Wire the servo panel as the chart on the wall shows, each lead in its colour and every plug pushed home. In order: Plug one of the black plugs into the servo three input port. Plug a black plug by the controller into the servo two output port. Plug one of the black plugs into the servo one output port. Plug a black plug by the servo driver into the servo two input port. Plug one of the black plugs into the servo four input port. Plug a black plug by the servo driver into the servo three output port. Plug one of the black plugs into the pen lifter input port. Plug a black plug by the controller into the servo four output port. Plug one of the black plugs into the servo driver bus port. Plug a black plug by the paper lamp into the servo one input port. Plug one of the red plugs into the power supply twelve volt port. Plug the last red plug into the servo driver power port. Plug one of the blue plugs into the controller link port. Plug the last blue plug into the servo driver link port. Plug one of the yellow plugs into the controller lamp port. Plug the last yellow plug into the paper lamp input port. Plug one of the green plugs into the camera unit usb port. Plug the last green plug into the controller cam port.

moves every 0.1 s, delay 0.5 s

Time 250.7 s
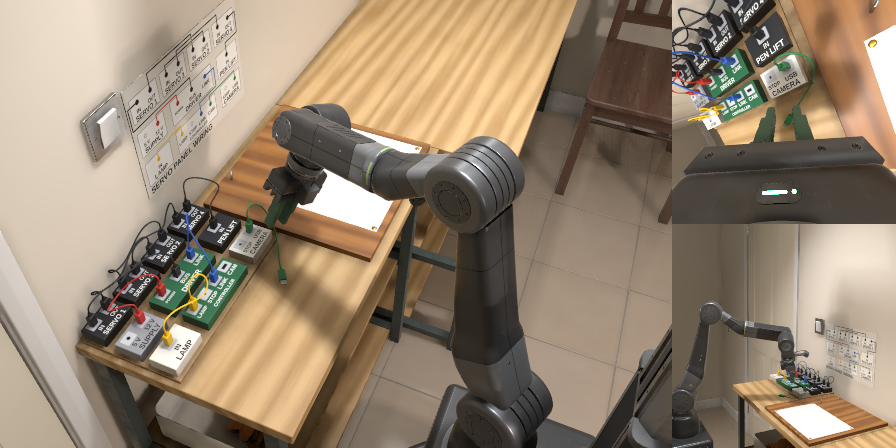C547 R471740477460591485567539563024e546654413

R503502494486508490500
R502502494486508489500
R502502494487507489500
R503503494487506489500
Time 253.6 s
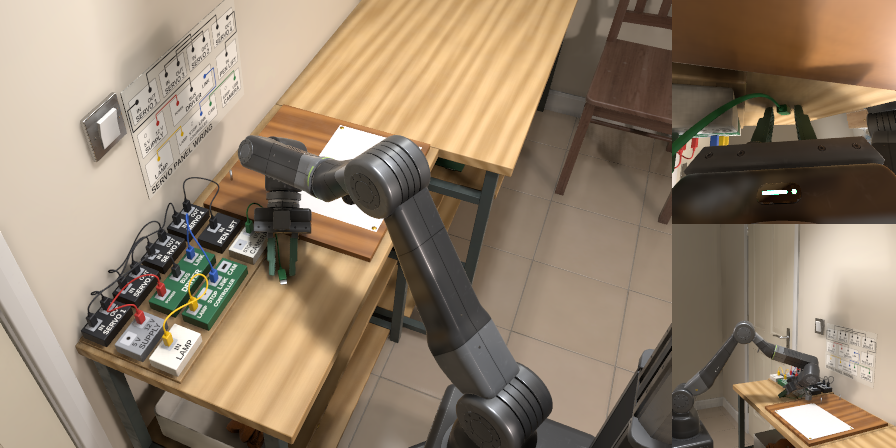C547 R474762462499563423600501499029e520676441

R500499499
hold
hold
R501490499502499503500
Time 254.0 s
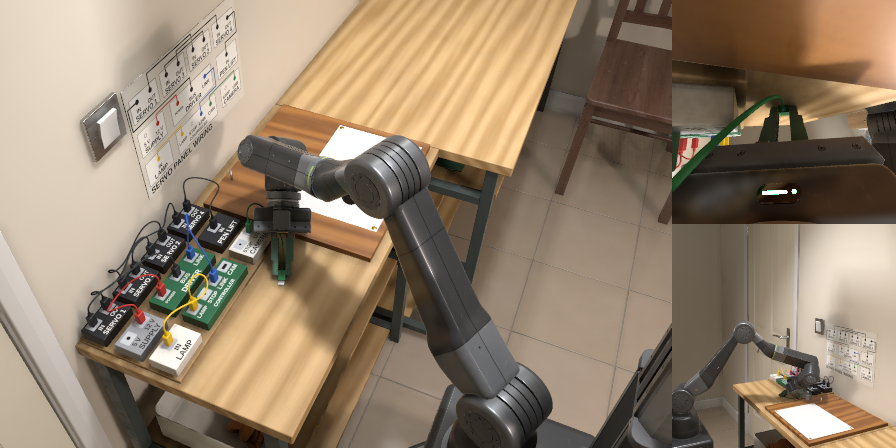C547 R475762462499564423600501499014e520676441

R501480498505498506500
R501473497508496509500
R500472497509495511500
R498475497511495513500
R496480497512495513500
R494485497512494512500
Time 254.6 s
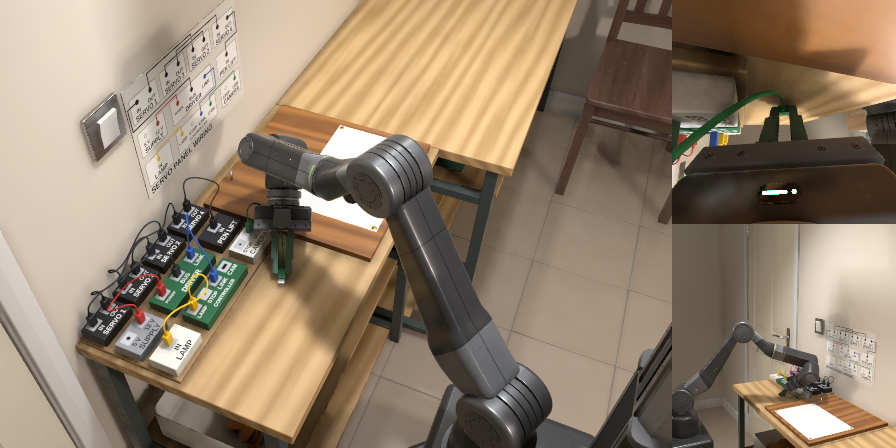C547 R474759462498566424600503500014e521675440

R493490497512493512500
R492494498513493512500
R491496497513494512500
R491497497513494512500
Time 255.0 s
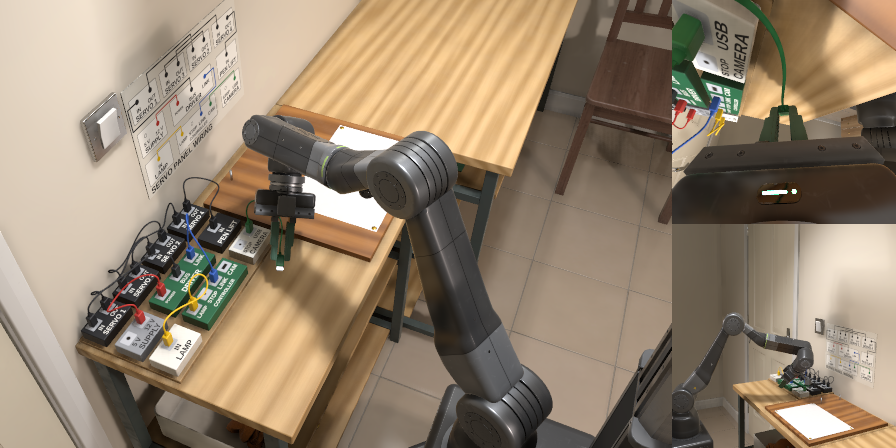C547 R474748461491575435598520509014e528666431

R491498498514493511500
R491499498514493510500
R490499498514493510500
R491498498514492510500
